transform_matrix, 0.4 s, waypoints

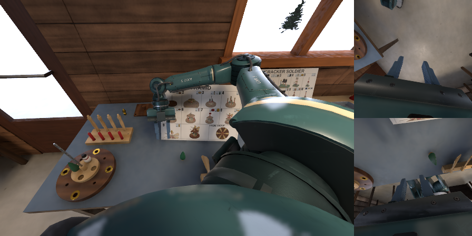R 364 -229 141, -39 30 -87, -61 -80 0, 34. L 328 469 284, 0 0 -100, -20 98 0, 50. Base. Head -43 43. Camera 90 -56 548, 53 -49 -69, -68 -73 0
right matrix: 0.694 -0.606 -0.389 0.364 -0.528 -0.795 0.298 -0.229 -0.490 -0.001 -0.872 0.141; gripper: 0.034
left matrix: -0.980 -0.200 -0.002 0.328 -0.200 0.980 -0.001 0.469 0.002 -0.001 -1.000 0.284; gripper: 0.050
base: 0.000 0.000 0.000
head: -0.749 0.758

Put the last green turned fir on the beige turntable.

right matrix: 0.694 -0.606 -0.390 0.363 -0.528 -0.795 0.298 -0.229 -0.490 -0.001 -0.872 0.141
left matrix: -0.980 -0.200 -0.001 0.328 -0.200 0.980 -0.001 0.469 0.001 -0.001 -1.000 0.284
base: -0.026 -0.030 -0.035
